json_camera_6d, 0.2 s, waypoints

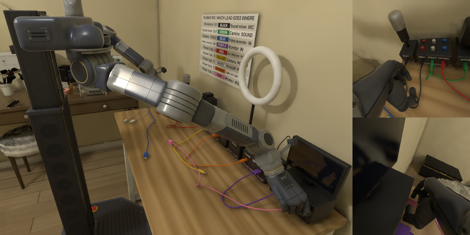R 365 284 669, 27 82 50, 35 39 -85, 10, tips 20 28 107, 18 63 107, 7 44 64, -10 42 57, -22 41 52. L -63 -123 1357, 18 97 18, -54 25 -80, 9, tips 17 -29 107, 18 -64 108, 6 -44 74, -10 -40 66, -21 -39 59. Base. Camera 567, 0 -91 -43
{"right": {"position": [0.365, 0.284, 0.669], "rotation": [0.896, -0.406, 0.183, 0.352, 0.394, -0.849], "gripper": 0.010, "thumb": [0.020, 0.028, 0.107], "index": [0.018, 0.063, 0.107], "middle": [0.007, 0.044, 0.064], "ring": [-0.010, 0.042, 0.057], "little": [-0.022, 0.041, 0.052]}, "left": {"position": [-0.063, -0.123, 1.357], "rotation": [0.821, -0.050, -0.568, -0.540, 0.254, -0.803], "gripper": 0.009, "thumb": [0.017, -0.029, 0.107], "index": [0.018, -0.064, 0.108], "middle": [0.006, -0.044, 0.074], "ring": [-0.010, -0.040, 0.066], "little": [-0.021, -0.039, 0.059]}, "base": [0.000, 0.000, 0.000]}

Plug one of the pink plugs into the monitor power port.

{"right": {"position": [0.364, 0.284, 0.669], "rotation": [0.895, -0.406, 0.182, 0.352, 0.395, -0.849], "gripper": 0.011, "thumb": [0.018, 0.028, 0.106], "index": [0.017, 0.065, 0.107], "middle": [0.006, 0.043, 0.072], "ring": [-0.010, 0.041, 0.061], "little": [-0.021, 0.040, 0.056]}, "left": {"position": [-0.063, -0.123, 1.358], "rotation": [0.821, -0.051, -0.568, -0.540, 0.254, -0.803], "gripper": 0.010, "thumb": [0.017, -0.030, 0.107], "index": [0.018, -0.064, 0.108], "middle": [0.006, -0.043, 0.074], "ring": [-0.010, -0.040, 0.065], "little": [-0.021, -0.039, 0.059]}, "base": [0.000, 0.000, 0.001]}
